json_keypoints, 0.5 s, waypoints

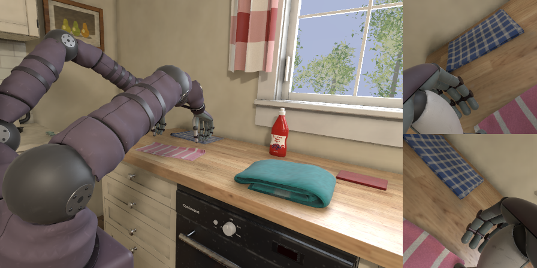R 780 134 66, 0 0 -100, 97 24 0, 30, tips 15 20 139, 21 65 140, 4 65 140, -13 65 136, -28 68 121. L 725 364 67, 0 0 -100, -97 -24 0, 30, tips 15 -19 140, 21 -64 141, 4 -64 141, -13 -65 136, -28 -68 121. Camera -65 -566 326, 76 62 -21, 64 -77 4
{"right": {"points": [780.3, 133.8, 186.5, 755.9, 127.7, 66.5, 804.5, 139.7, 66.5], "thumb": [14.9, 19.7, 139.4], "index": [21.2, 64.7, 140.2], "middle": [4.0, 64.8, 140.1], "ring": [-12.8, 64.6, 136.1], "little": [-27.5, 68.0, 120.9]}, "left": {"points": [725.1, 364.6, 187.0, 700.6, 358.5, 67.0, 749.6, 370.4, 67.0], "thumb": [15.2, -18.8, 139.9], "index": [21.0, -64.2, 140.9], "middle": [3.8, -64.3, 140.7], "ring": [-12.8, -64.7, 136.1], "little": [-27.5, -68.0, 120.8]}}

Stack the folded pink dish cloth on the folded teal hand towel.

{"right": {"points": [781.0, 142.8, 134.4, 756.9, 135.9, 14.4, 805.3, 149.3, 14.4], "thumb": [14.9, 19.8, 139.4], "index": [21.2, 65.1, 140.2], "middle": [3.9, 64.9, 139.9], "ring": [-12.8, 64.8, 136.1], "little": [-27.6, 68.1, 120.9]}, "left": {"points": [727.2, 362.7, 136.1, 703.1, 355.7, 16.1, 751.7, 369.1, 16.2], "thumb": [14.9, -19.3, 139.7], "index": [21.0, -64.1, 140.9], "middle": [3.8, -64.9, 140.8], "ring": [-12.8, -64.8, 136.1], "little": [-27.6, -68.2, 120.9]}}
